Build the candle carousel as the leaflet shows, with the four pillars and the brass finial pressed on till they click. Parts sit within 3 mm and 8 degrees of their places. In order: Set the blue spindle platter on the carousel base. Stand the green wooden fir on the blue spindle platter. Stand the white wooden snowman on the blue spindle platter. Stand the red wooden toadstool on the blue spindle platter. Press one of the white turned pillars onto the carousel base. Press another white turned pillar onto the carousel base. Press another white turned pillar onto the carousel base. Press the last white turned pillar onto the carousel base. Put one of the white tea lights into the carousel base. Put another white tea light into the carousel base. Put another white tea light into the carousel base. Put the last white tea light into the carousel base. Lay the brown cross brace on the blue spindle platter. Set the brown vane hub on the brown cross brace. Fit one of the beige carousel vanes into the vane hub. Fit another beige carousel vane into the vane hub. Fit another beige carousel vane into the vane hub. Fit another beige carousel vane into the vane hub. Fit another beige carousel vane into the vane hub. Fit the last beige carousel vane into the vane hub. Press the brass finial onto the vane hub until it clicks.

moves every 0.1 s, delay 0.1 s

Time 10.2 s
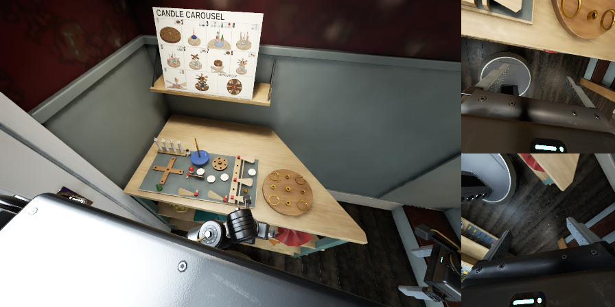C552 R622638253500600500572500570110e657548209 L522669283530595513593474476110e435643254 E516553

L489504487495498504500
L493503492497499503500
hold
L499500499
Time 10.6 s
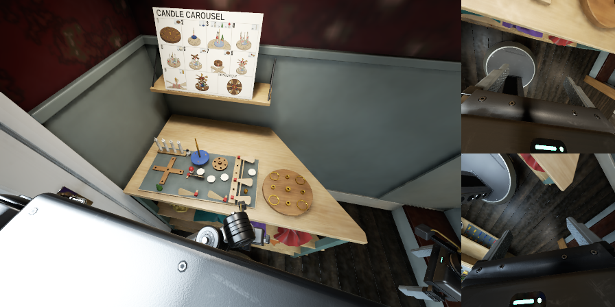C552 R622638253500600500572500569110e657548209 L518671279526596507595476480110e435643251 E516553

hold
hold
hold
B500500502
B499500507
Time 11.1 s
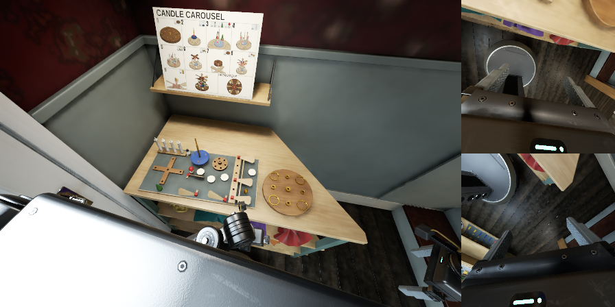C552 R622638253500600500572500570110e657548209 L518671278525597507595477480110e435643251 E516553

B497500515
B495500522
L499500500 B493500529
R499500501 B492500536
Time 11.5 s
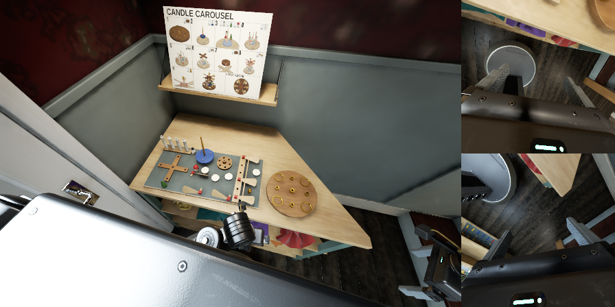C552 R622639253500600500572500569110e657548209 L518671278525597507595477480110e435643251 E516553

B491500543
L499500500499499500500 B490500550
B488499556
R499499500 L499500500500500500500 B487499561
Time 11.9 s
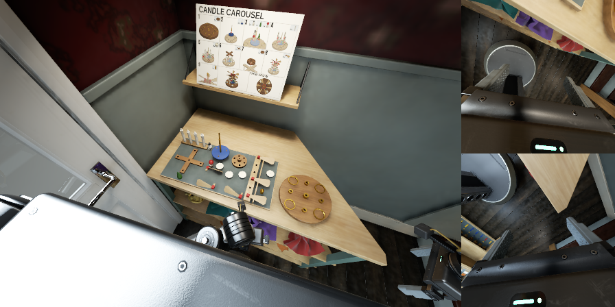C552 R622639253500600500572500569110e657548207 L518671278525597506595477481110e436643252 E516553

B486499566
R499499500 B485499570
B484499574
B483499578
